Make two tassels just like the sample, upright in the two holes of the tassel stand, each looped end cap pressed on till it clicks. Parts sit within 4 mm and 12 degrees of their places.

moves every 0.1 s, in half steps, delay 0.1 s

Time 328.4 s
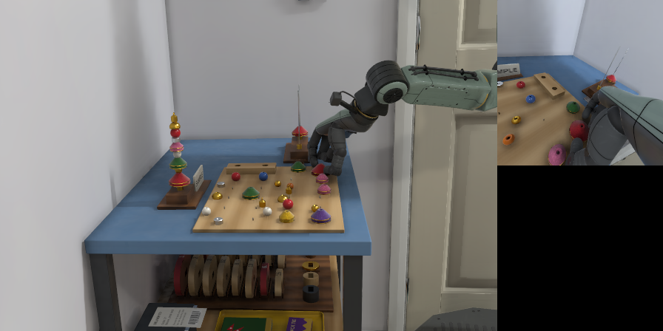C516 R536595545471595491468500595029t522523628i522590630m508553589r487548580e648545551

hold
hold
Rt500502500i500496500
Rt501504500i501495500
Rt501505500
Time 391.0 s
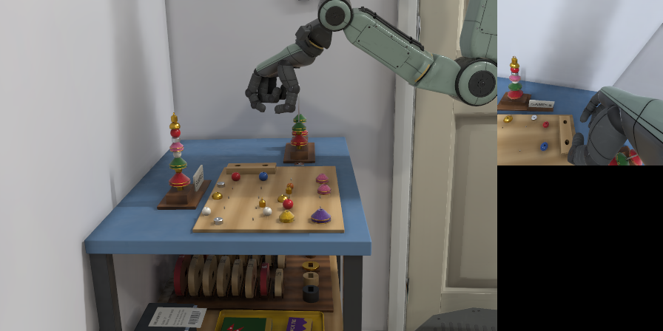C516 R507561548486598487421497561014t522533628i523578630m508553589r487549580e618544546

R454530414507496498500r500500501
R453530416507496498500t500501500r500500501
R455530416507494498500i500501500
R454530414507494498500t500501500
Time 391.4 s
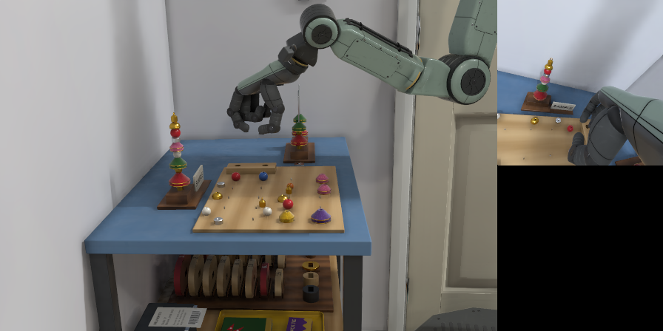C516 R498568529489599493419495558013t522533628i523577630m508553589r487549580e609542540

R452528411507496498500
R454528412505496497500
R456530412505496497500
R456530412507496498500
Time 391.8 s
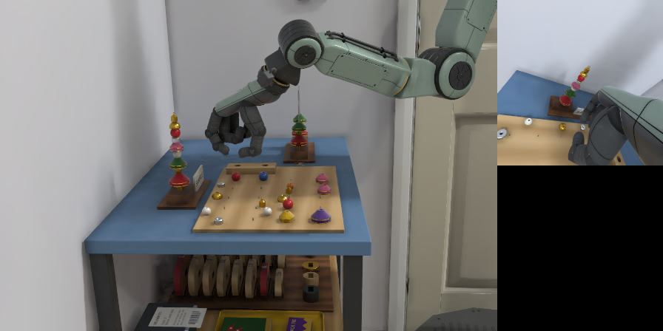C516 R487575510492600498417494555012t522534628i523578630m508553589r487549580e597537531

R457530417507496498500
R463536435504496499500
R474542456502496500500
R487542478
